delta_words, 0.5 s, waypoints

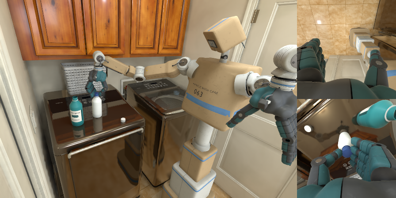R -356 435 1037, -13 99 5, -99 -13 -8, 24, tips 0 -26 179, 43 24 183, 14 24 183, -14 24 183, -43 24 183. L 412 300 425, 0 100 0, -58 0 81, 156, tips 0 97 180, 43 -93 183, 14 -93 183, -14 -93 183, -43 -93 183. Camera 648, 3 41 91, 100 -7 0

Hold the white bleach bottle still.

R down 7 near 1 tipaway 0 close 14t500519493i500492497m500489497r500489497l500492497 L down 1 near 2 tipaway 0
